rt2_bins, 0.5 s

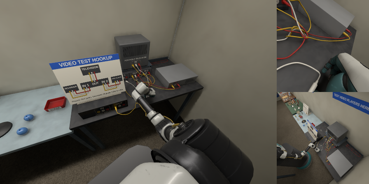R 448 -482 21, 14 -2 -99, -12 -99 0, 30, tips 15 15 125, 15 78 125, 7 43 75, -10 40 67, -21 39 60. Base. Head -38 45. Camera 67 -55 669, 53 -43 -73, -62 -79 1

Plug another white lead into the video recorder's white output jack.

0 130 137 130 107 120 149 216 128 136 128 128 119 128 128 128 127 128 128 127 128 128 128 128 128 128 128 128
